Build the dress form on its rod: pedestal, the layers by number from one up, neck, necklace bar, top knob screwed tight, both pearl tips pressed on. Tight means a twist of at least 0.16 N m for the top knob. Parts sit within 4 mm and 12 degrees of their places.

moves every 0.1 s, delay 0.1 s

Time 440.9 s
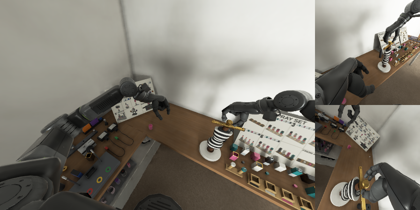C541 R593601335500600498440501580030t515524624i524569625m507569625r490540566l479539560e634546244 L509595342538584461427501431023t515479625i515427626m506457574r490460566l479461560e408585312 E515542

Rt500504500i500495500m500495500
R499499499500501500500t500503500i500495500m500495500
R499499499500501500500t500503500i500495500m500499500
R499499499500502500500t500501500i500499500m500499499
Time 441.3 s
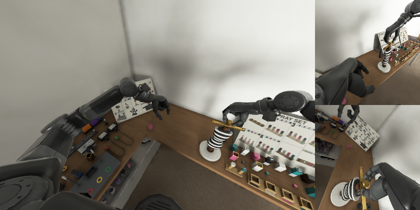C541 R592601335500600498441501581023t515527624i524564626m507565626r490540566l479539560e634546244 L509595342538584461427501431023t515479625i515427626m506457574r490460566l479461560e408585312 E515542

R500499498500505500500t500508498i499497499m500495498r500500499l500500499
R500499498500517500500t501515496i499494498m499492497r500500497l501500497
R500499499500530500500t501514496
R499499499500539500500i499493498m499492497r500500497l501501497e500495498
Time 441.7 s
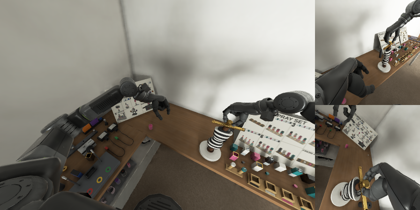C541 R592601334499600498454501589020t515529624i524563625m506565625r490540564l479539558e635545242 L509595342538584461427501431023t515479625i515427626m506457574r490460566l479461560e408585312 E515542

R499499499500543500500t502514496m500492497r500500497l501500497
R499499499500544500500t503515496i498491497m500491497r500500497l500500498
R499499499500547499500t503517495i498490497m500490496r500500497l500500498
R499499499500552500500r500501497l500500498
